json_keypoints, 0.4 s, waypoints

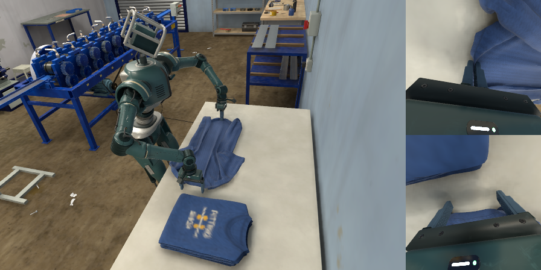R 388 -407 824, 0 0 -100, -100 1 0, 100. L 399 273 823, 1 -18 -98, -2 -98 18, 5. Base. Camera 751 -1270 1817, -25 77 -58, 96 26 -7
{"right": {"points": [388.4, -407.1, 944.2, 448.2, -407.9, 824.0, 328.0, -406.7, 824.3]}, "left": {"points": [397.8, 294.9, 941.1, 398.7, 261.2, 825.3, 399.1, 285.3, 820.9]}, "base": [0.0, 0.0, 0.000]}

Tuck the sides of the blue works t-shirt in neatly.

{"right": {"points": [395.3, -404.7, 974.9, 449.6, -405.5, 854.8, 340.4, -404.5, 855.0]}, "left": {"points": [398.6, 307.2, 938.2, 398.2, 261.2, 824.6, 399.1, 310.9, 815.7]}, "base": [0.1, 0.3, 0.000]}
